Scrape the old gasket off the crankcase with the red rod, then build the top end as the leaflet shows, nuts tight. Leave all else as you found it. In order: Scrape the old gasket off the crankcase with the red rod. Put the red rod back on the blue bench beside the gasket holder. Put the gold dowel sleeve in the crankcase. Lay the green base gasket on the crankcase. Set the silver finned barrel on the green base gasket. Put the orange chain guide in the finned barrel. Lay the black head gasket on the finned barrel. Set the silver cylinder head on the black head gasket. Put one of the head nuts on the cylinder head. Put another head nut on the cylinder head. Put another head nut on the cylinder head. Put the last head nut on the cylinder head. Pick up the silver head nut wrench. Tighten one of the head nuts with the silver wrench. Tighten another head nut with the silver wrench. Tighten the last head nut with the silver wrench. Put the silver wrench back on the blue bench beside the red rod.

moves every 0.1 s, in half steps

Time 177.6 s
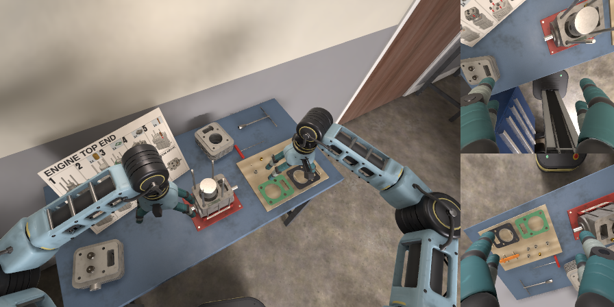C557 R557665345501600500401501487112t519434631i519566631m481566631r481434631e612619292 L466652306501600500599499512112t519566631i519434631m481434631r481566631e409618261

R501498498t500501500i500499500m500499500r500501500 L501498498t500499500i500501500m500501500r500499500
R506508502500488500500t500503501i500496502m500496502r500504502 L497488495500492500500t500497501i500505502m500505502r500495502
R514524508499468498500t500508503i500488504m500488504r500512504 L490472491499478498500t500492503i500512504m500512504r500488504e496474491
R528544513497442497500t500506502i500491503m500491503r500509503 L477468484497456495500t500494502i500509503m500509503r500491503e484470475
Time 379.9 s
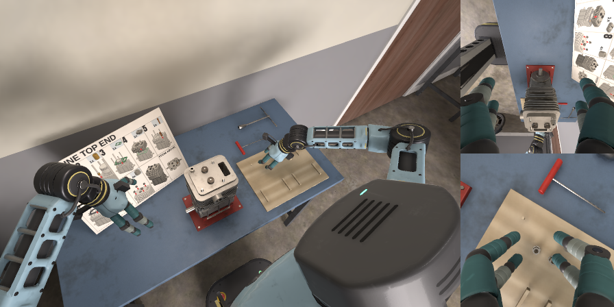C557 R551715385470594517549500587045t519469631i519530631m481530631r481470631e632631349 L446655308526595515452499588112t519566631i519434631m481434631r481566631e424619226

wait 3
R499498498
R497498497
hold
hold
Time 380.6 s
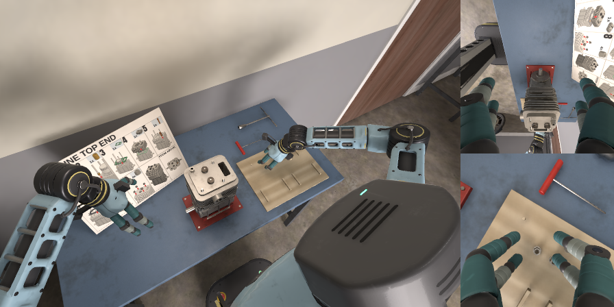C557 R550715385470594517549500587045t519469631i519530631m481530631r481470631e632631350 L446655308526595515452499588112t519566631i519434631m481434631r481566631e424619226

hold
hold
R502502499500520500500t500503499i500496499m500496499r500504499
R504506499500542500500t500506498i500491498m500491498r500509498
R506510500500562500500t500502500i500498500m500498500r500502500e485502509
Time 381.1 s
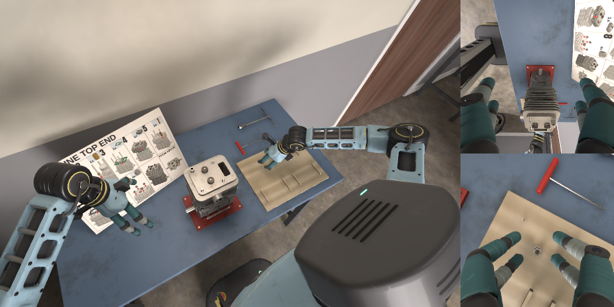C557 R550716385471594519557501582039t519472630i519527630m481527630r481473631e632632350 L446655308526595515452499588112t519566631i519434631m481434631r481566631e424619226

R508512502500574500500t500504499i500494499m500494499r500506499e483506510
R508512502500580500500t500499501i500501501m500501501r500500501
R508512500500582500500t500503499i500495499m500495499r500506499
R508512502501582498500t500503501i500497501m500498501r500503501
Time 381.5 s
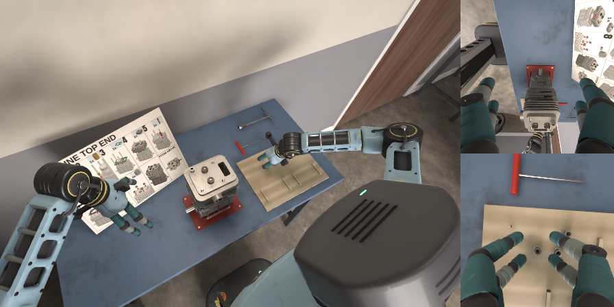C557 R552718386482594529586501551034t519474630i519524630m481524630r481476631e629633351 L446655308526595515452499588112t519566631i519434631m481434631r481566631e424619226

R506514502500582500500m500497501r500504501
R506516502500574500500t500503501i500497501m500497501r500502501
R504518501502562501500i500501500m500500501r500500501
R504524501502542499500t500504499i500494499m500495499r500506498
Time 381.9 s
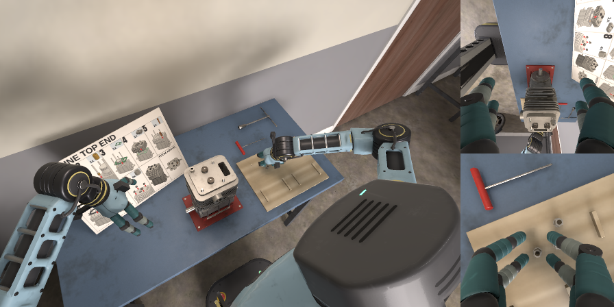C557 R553721386496594533599501510027t519478631i519521631m481521631r481480631e624637353 L446655308526595515452499588112t519566631i519434631m481434631r481566631e424619226

R502528501t500503500i500499500m500499500r500501500
R502524501t500503499i500495499m500495499r500506498
R502514501500502500500t500499500i500501500m500501500r500499500
R502504499t500500501r500498500
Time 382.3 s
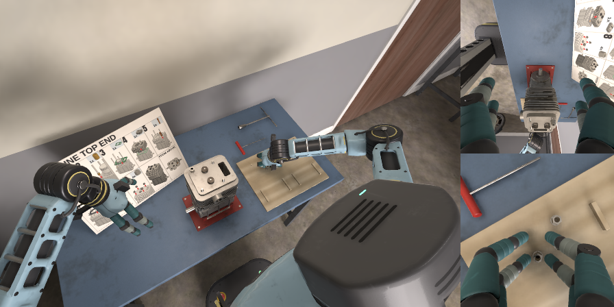C557 R553725387500594534600500500021t519481630i519518630m481518631r481483630e621639354 L446655308526595515452499588112t519566631i519434631m481434631r481566631e424619226

Rt500500501i500502501r500497501
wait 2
R500500500
R499502502
hold
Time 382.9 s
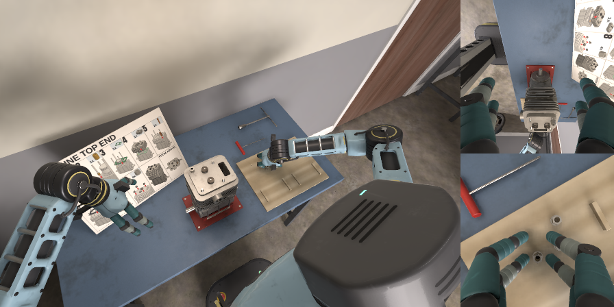C557 R553725387500594534600500500023t519481631i519520631m481520631r481480631e621639354 L446655308526595515452499588112t519566631i519434631m481434631r481566631e424619226

hold
hold
Rt500506500i500494500m500496501r500505500
hold
Rt500506500m500496500r500505500
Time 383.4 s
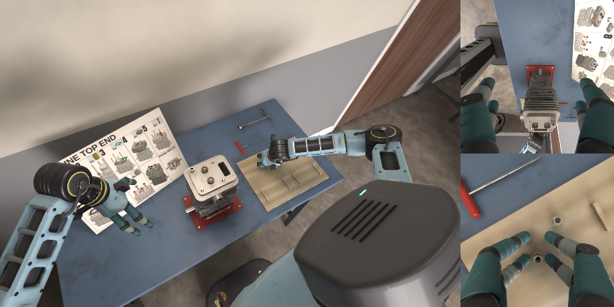C557 R553725387500594534600500500019t519483631i519518631m481519631r481482631e621639354 L446655308526595515452499588112t519566631i519434631m481434631r481566631e424619226

Rt500506500i500494500m500494500r500505500
Rt500506500i500494500m500494500r500505500
Rt500506500i500494500r500505500
Rt500506500i500494500m500499500r500501500
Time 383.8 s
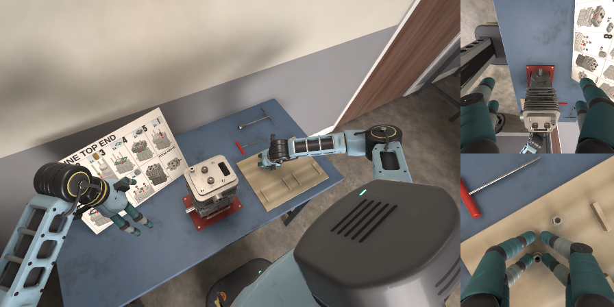C557 R553725387500594534600500500003t519491631i519510631m481514632r481487632e621639354 L446655308526595515452499588112t519566631i519434631m481434631r481566631e424619226

Ri500494499
Rt500502499i500497499m500495498r500505498
Rt500504497i500493496m500489496r500510496
Rt500507496i500489494m500485494r500515494
Rt500508496i500488494m500485494r500515494
Rm500485494
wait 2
